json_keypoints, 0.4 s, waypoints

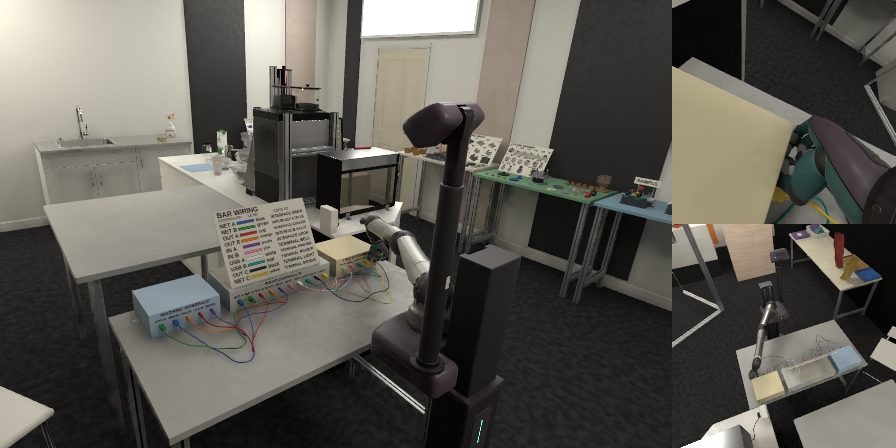R 718 -392 36, 20 24 -95, -9 -96 -26, 0, tips 16 35 106, 19 55 109, 7 46 62, -10 44 56, -22 42 51. Base. Camera -609 924 901, 73 -59 -34, -62 -79 4
{"arm": {"points": [694.4, -420.9, 150.1, 718.6, -382.2, 38.7, 716.9, -401.4, 33.5], "thumb": [16.1, 35.5, 106.3], "index": [18.6, 55.0, 108.7], "middle": [6.8, 45.5, 62.2], "ring": [-10.5, 43.6, 55.9], "little": [-22.2, 41.8, 51.1]}, "base": [0.0, 0.0, 0.000]}

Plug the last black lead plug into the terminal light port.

{"arm": {"points": [667.3, -420.1, 176.2, 692.1, -379.9, 65.3, 690.1, -402.3, 59.1], "thumb": [16.2, 31.4, 106.7], "index": [18.5, 58.2, 109.1], "ring": [-10.6, 43.7, 55.8], "little": [-21.7, 41.8, 51.2]}, "base": [0.6, -0.2, 0.001]}
